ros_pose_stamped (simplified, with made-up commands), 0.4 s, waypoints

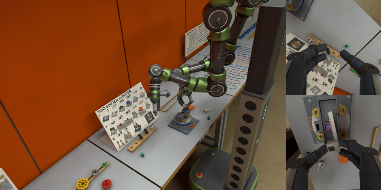R 287 139 947, 0 -1 -100, 100 1 0, 21, tips 0 -19 146, 12 18 146, -12 19 146. L 304 440 1081, 0 0 -100, -50 87 0, 27, tips 0 23 146, 12 -21 147, -12 -22 146. Base. Camera -340 1220 1883, 57 -61 -56, -77 -63 -10
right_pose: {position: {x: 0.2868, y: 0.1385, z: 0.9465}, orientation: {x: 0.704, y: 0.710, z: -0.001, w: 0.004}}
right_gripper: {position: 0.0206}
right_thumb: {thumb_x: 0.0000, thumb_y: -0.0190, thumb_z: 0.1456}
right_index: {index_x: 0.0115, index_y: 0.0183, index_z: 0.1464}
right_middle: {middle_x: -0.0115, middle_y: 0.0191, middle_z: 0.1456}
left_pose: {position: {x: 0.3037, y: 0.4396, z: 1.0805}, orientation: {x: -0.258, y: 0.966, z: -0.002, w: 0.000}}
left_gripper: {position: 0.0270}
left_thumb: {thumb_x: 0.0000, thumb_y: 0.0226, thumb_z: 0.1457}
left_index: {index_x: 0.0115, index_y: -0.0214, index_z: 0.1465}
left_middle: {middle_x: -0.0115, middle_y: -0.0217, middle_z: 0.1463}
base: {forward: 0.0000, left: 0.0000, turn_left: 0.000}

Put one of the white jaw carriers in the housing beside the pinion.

right_pose: {position: {x: 0.2858, y: 0.1369, z: 0.9460}, orientation: {x: 0.730, y: 0.683, z: 0.018, w: -0.007}}
right_gripper: {position: 0.0051}
right_thumb: {thumb_x: 0.0000, thumb_y: -0.0136, thumb_z: 0.1433}
right_index: {index_x: 0.0115, index_y: 0.0140, index_z: 0.1451}
right_middle: {middle_x: -0.0115, middle_y: 0.0149, middle_z: 0.1442}
left_gripper: {position: 0.0273}
left_thumb: {thumb_x: 0.0000, thumb_y: 0.0221, thumb_z: 0.1456}
left_index: {index_x: 0.0115, index_y: -0.0206, index_z: 0.1464}
left_middle: {middle_x: -0.0115, middle_y: -0.0218, middle_z: 0.1462}
base: {forward: 0.0000, left: -0.0001, turn_left: 0.000}
